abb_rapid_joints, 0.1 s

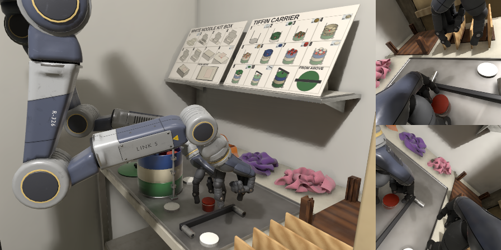R joints 9 -5 10 107 13 -67 -20, 426 -280 902, 0 0 -100, 100 0 0, 29, tips 15 17 124, 15 77 126, 6 44 74, -10 40 66, -21 39 59. L joints -32 28 -2 53 29 -51 -23, 456 -155 831, -20 -17 -96, -64 76 0, 34, tips 15 -13 125, 15 -81 125, 6 -43 74, -10 -40 66, -21 -39 59. Torso joints 704. Base. Camera -9 -741 1240, 54 81 -23, 83 -55 0
T_ROB_R: MoveAbsJ [9.3,-4.7,10.1,106.8,13.2,-67.0,-20.2], vmax, fine, tool0;
T_ROB_R: g_MoveTo 29.0;
T_ROB_R: Set_thumb [14.7,16.6,124.2];
T_ROB_R: Set_index [14.9,77.3,125.6];
T_ROB_R: Set_middle [6.3,43.8,74.1];
T_ROB_R: Set_ring [-9.8,40.2,65.8];
T_ROB_R: Set_little [-21.1,39.2,59.5];
T_ROB_L: MoveAbsJ [-32.4,28.3,-1.9,53.4,29.0,-51.2,-22.6], vmax, fine, tool0;
T_ROB_L: g_MoveTo 33.9;
T_ROB_L: Set_thumb [15.1,-13.2,124.6];
T_ROB_L: Set_index [14.7,-80.9,125.4];
T_ROB_L: Set_middle [6.5,-43.2,73.8];
T_ROB_L: Set_ring [-10.1,-40.2,66.0];
T_ROB_L: Set_little [-21.1,-39.2,59.3];
Set_torso [704.4];
Set_base [0.0,0.0,0.0];

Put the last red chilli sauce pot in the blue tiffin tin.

T_ROB_R: g_MoveTo 28.8;
T_ROB_R: Set_thumb [14.8,16.5,124.2];
T_ROB_R: Set_index [14.9,76.8,125.6];
T_ROB_R: Set_middle [6.3,44.0,73.6];
T_ROB_R: Set_ring [-9.9,40.3,65.6];
T_ROB_R: Set_little [-20.8,39.1,59.5];
T_ROB_L: MoveAbsJ [-32.4,28.2,-1.9,53.5,29.0,-51.2,-22.6], vmax, fine, tool0;
T_ROB_L: g_MoveTo 25.6;
T_ROB_L: Set_thumb [15.1,-18.6,124.6];
T_ROB_L: Set_index [14.7,-76.4,125.4];
T_ROB_L: Set_middle [6.5,-43.4,73.5];
T_ROB_L: Set_ring [-10.1,-40.2,65.3];
T_ROB_L: Set_little [-21.5,-39.2,58.6];
Set_base [-0.1,0.0,0.0];
